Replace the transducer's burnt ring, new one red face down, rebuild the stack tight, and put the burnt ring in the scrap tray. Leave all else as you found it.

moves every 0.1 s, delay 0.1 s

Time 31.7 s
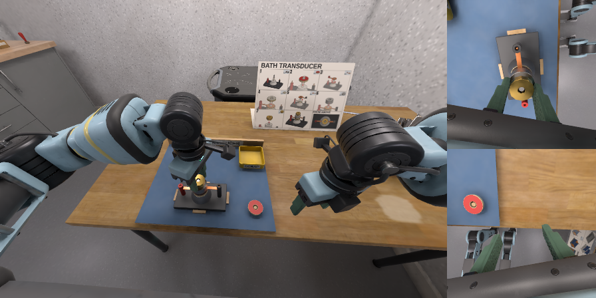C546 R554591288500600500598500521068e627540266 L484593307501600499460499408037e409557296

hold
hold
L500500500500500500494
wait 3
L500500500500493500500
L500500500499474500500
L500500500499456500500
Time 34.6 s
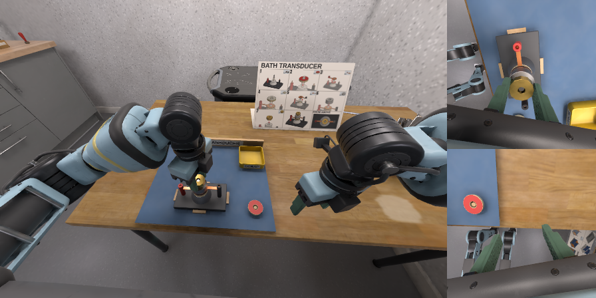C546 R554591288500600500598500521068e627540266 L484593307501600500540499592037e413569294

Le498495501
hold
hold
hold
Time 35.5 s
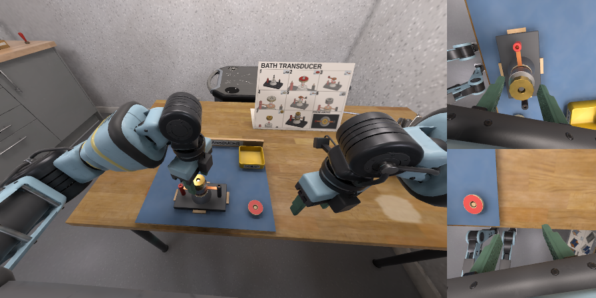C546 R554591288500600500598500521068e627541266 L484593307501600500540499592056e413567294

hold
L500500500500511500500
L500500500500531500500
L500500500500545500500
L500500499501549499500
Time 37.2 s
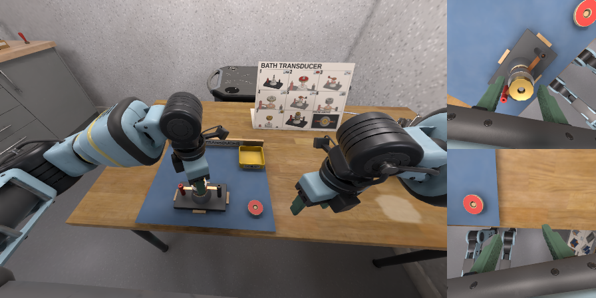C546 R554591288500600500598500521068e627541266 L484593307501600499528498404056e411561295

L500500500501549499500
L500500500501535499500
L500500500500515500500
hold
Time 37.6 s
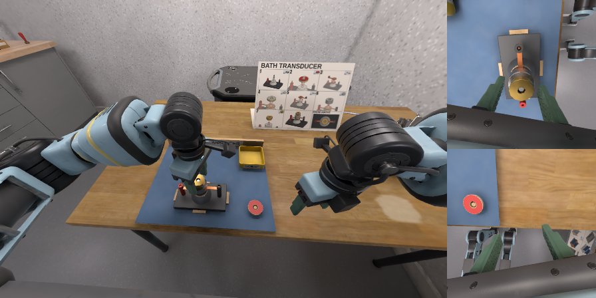C546 R554591288500600500598500521068e627541266 L484593307501600499461499408056e410560296

hold
hold
L499500500500500500494
hold
L500500500500500500494
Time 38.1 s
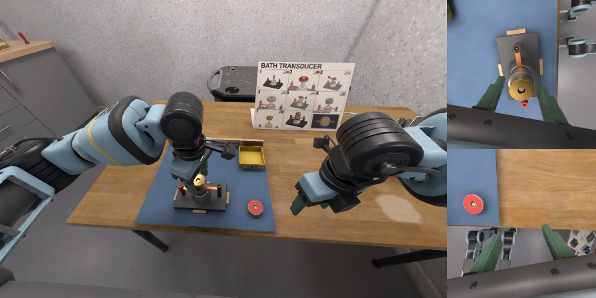C546 R554591288500600500598500521068e627541266 L484593307500600498460499408053e410560296

L500500500500499500494
L500500500500499500494
L500500500500500500494
L500500500500500500494
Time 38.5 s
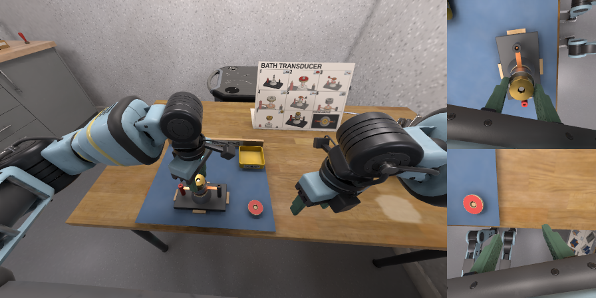C546 R554591288500600500598500521068e627541266 L483593307500600498461499408041e410560296

L500500500500500500494
hold
L500500500500500500494
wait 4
L500500500500494500500
L500500500500474500500
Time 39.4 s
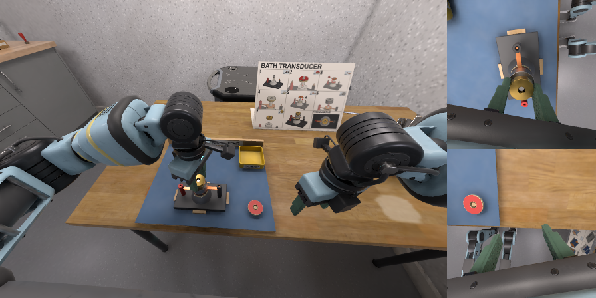C546 R554591288500600500598500521068e627541266 L484593307501600499461499408037e410560296

L500500500499456501500
L500500500499449501500
L500500500499448500500
L500500500499448500500
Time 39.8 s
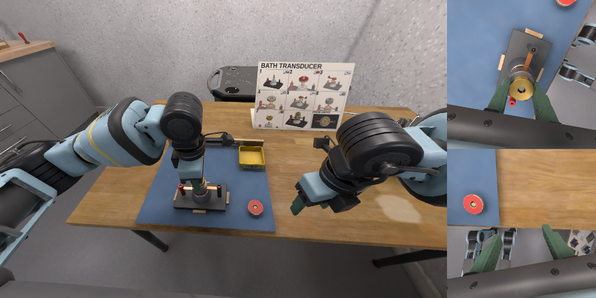C546 R554591288500600500598500521068e627541266 L484593307501600499515499401037e411562295

L500500500499448500500
L501500500499448500500
L501500500499448500500
L501500500499447500500
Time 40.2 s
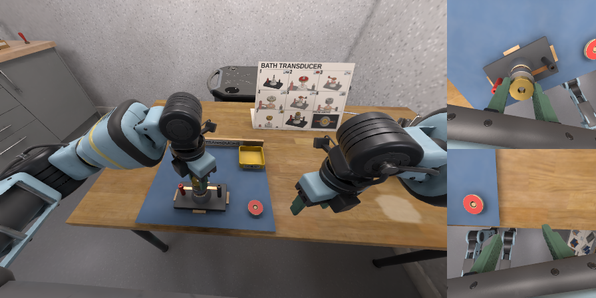C546 R554591288500600500598500521068e627541266 L484593307501600499580499440037e412565295

L500500500499448500500
L500500500499448500500
L500500500499448500500
L500500500499448499500
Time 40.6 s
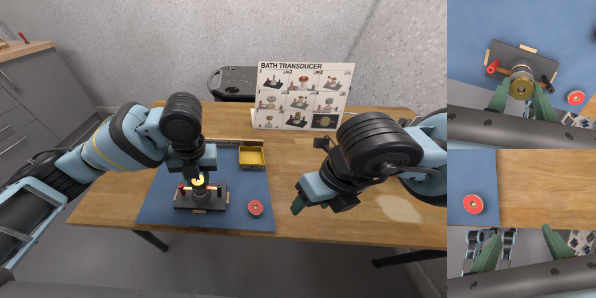C546 R554591288500600500598500521068e627541266 L484593307501600500599499514037e413568294

L500500500499448500500
L500500500500447500500
L500500500500454500500
L500500500500474500500
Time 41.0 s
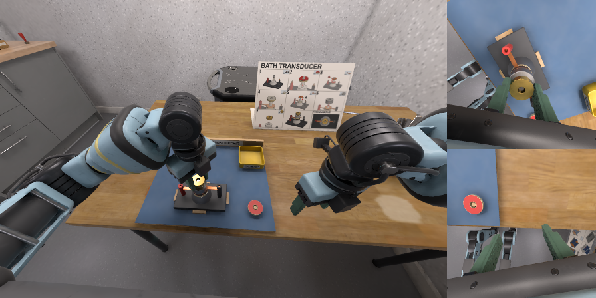C546 R554591288500600500598500521068e627541266 L484593307502600500560499580037e415571293

hold
L500500500500499500500
hold
hold
L500498500e498495501
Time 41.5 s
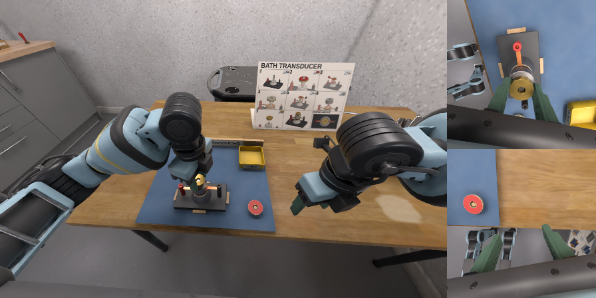C546 R554591288500600500598500521068e627541266 L484593307502600500540499592037e415571293

Le497493502
hold
hold
hold
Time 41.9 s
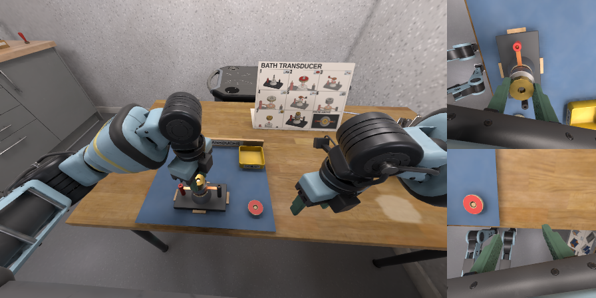C546 R547589287500600500598500520068e621538264 L478590306501600500541499591037e408567294

L500500500500500500519
hold
hold
hold
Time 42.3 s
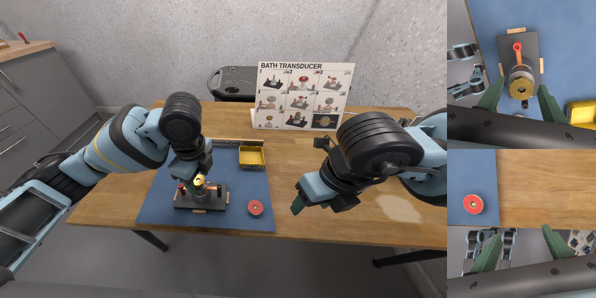C546 R554591288500600500598500521068e627540266 L484593307502600501540499592056e414570294

hold
L500500500500506500500
L500500500500525500500
L500500500500542500500
L500500500500548500500
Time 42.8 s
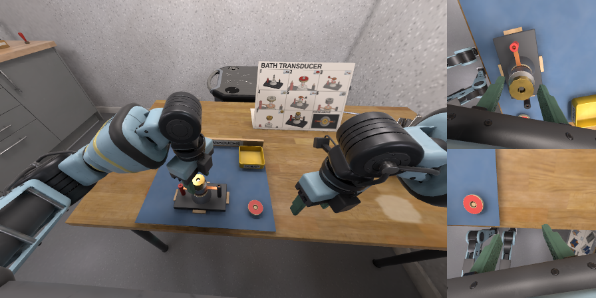C546 R554591288500600500598500521068e627540266 L484593307502600500554499584056e414569294

L500500500501549499500
L500500500501550499500
L499500500500550500500
L500500500500549500500
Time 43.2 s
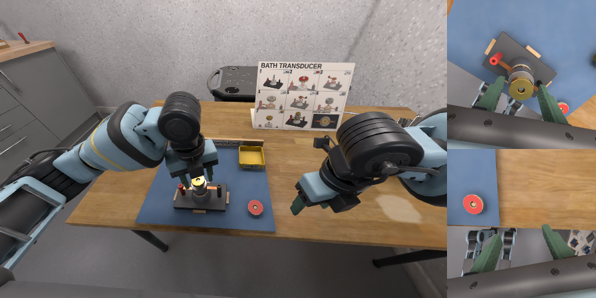C546 R554591288500600500598500521068e627540266 L484592307502600500597498526056e412567294

L500500499500550500500
L500500499501550500500
L500500500501550499500
L500500500500549499500
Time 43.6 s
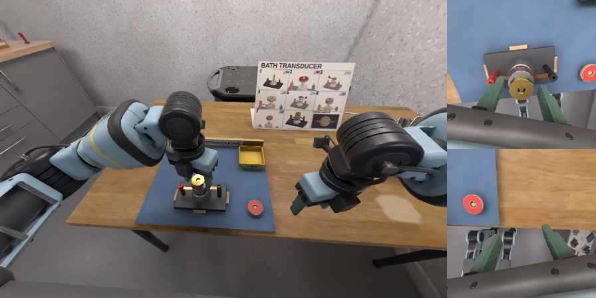C546 R554591288500600500598500521068e627540266 L484593307502600499588498453056e412565295

L500500501500549500500
L500500501501550500500
L500500500501550500500
L500500499500549500500
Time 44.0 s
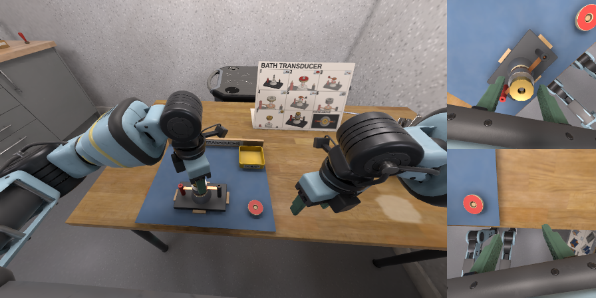C546 R554591288500600500598500521068e627540266 L484593307501600498533498406056e411563295

L500500499500549500500
L499500500500540500500
L499500501500521500500
hold
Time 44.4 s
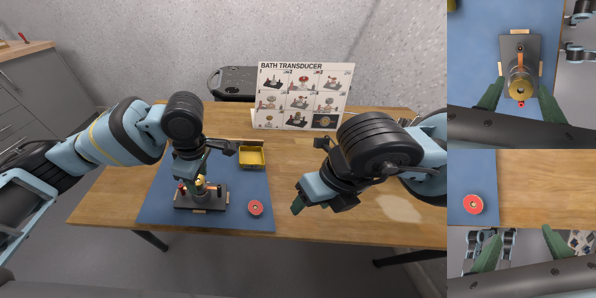C546 R554591288500600500598500521068e627540266 L484593307500600498465498406056e411561295

hold
hold
hold
L500500500500500500494
hold
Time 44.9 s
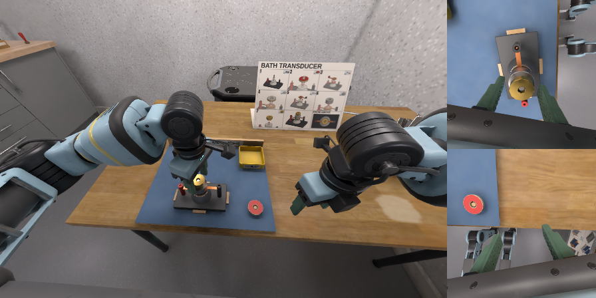C546 R554591288500600500598500521068e627540266 L483593307500600498460498408056e411561296

L500500500500500500494
hold
L500500500500500500494
hold
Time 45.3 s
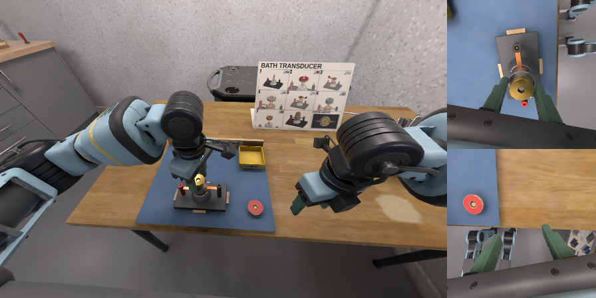C546 R554591288500600500598500521068e627540266 L484593307500600498460498408044e411561296

L500500500500500500494
hold
hold
hold
L500500500500500500494
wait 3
L500500500500490500500
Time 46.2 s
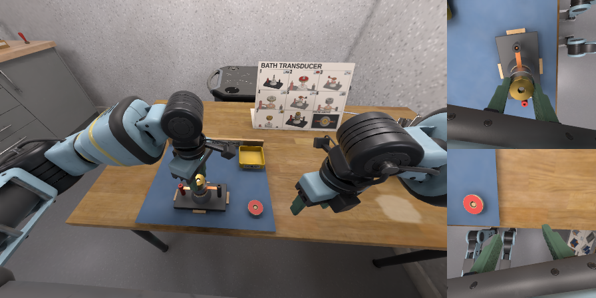C546 R554591288500600500598500521068e627540266 L484593307500600498460498408037e411561296

L500500500500470500500
L500500499500454500500
L500500499500448500500
L500500499500448500500
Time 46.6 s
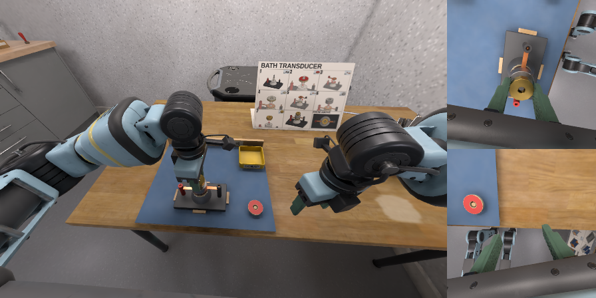C546 R554591288500600500598500521068e627540266 L484593307501600498499498400037e411562295

L501500500499448500500
L501500500499448500500
L501500500499448500500
L500500500499448500500
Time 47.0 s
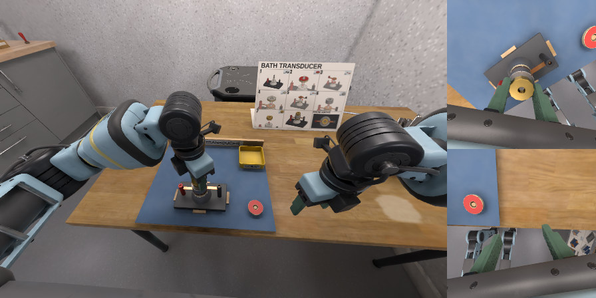C546 R554591288500600500598500521068e627541266 L484593307502600499570498429037e412566295

L500499500499448500500
L500499500499448500500
L500499500499448500500
L500500500499448500500
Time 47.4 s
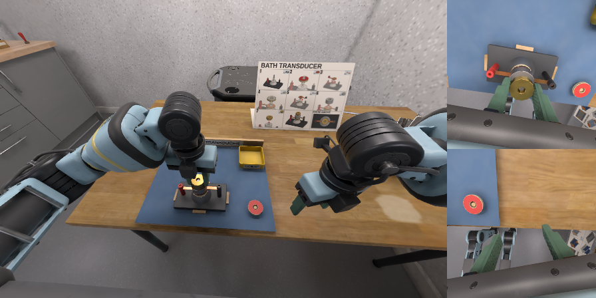C546 R547588287500600500598500520068e621538264 L478590306502600500600498498037e407566294

L500500500499447500500
L500500500499447500500
L500500500499448500500
L500500500500458500500
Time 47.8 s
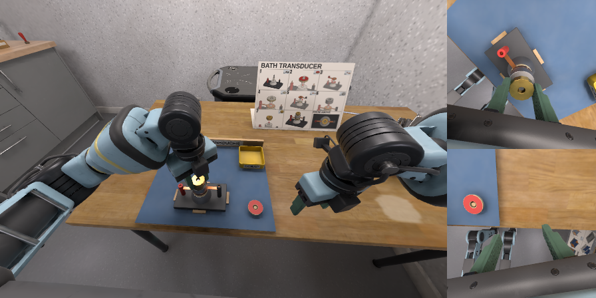C546 R554591288500600500598500521068e627541266 L484592307502600500572499570037e415571293

L500500500500478500500
hold
hold
L500499500500500500500
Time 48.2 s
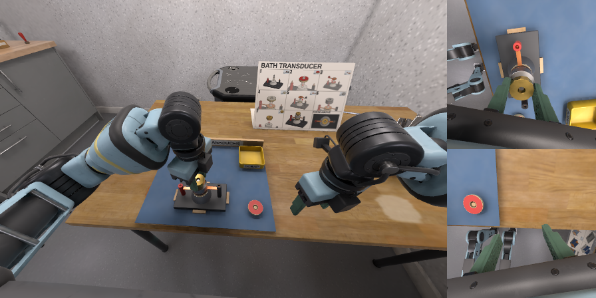C546 R554591288500600500598500521068e627540266 L484592307502600501539499592037e415571293

L500498500e497494502
Le497493502
hold
hold
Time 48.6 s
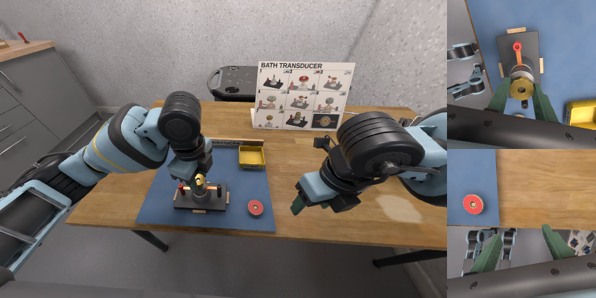C546 R547588287500600500598500520068e621538264 L478590306502600501540499592037e408567294

hold
L500500500500500500519
hold
hold
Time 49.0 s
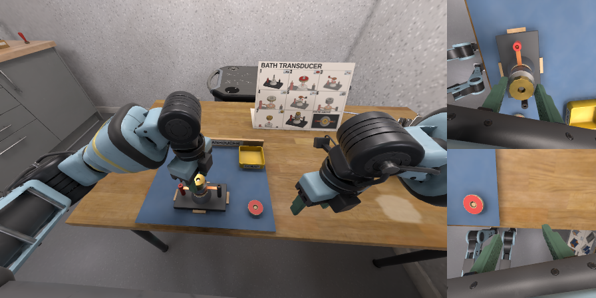C546 R547588287500600500598500520068e621538264 L478590306502600501540499592053e408567294

hold
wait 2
L500500500500508500500
L500500500500527500500
L500500500500543500500
